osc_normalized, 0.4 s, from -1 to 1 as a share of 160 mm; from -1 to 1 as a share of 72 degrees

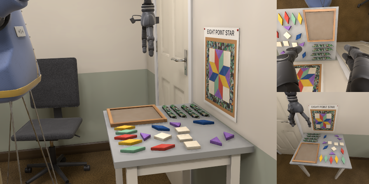R 685 133 315, 0 0 -100, 0 100 0, 134, tips 0 -79 177, 15 77 179, -15 77 179. Base. Camera 536 -1298 446, 6 97 -22, 100 -7 -4

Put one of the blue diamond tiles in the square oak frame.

[0.382, -0.361, -0.422, -0.001, -0.009, 0.007, -0.42, 0.000, 0.053, 0.002, 0.000, -0.092, 0.001, 0.000, -0.092, 0.001, 0.000, 0.000, 0.000]
